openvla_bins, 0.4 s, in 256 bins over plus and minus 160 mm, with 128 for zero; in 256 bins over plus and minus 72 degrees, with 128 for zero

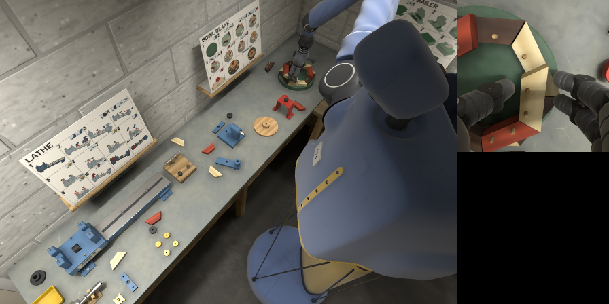R 407 -459 1677, -1 54 84, -59 68 -44, 46, tips 0 -33 177, 15 33 179, -15 37 179. Base. Camera 2106, 0 -54 -84

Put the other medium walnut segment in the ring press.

120 110 97 128 125 123 72 128 128 128 128 128 128 128 127 127 128 128 128
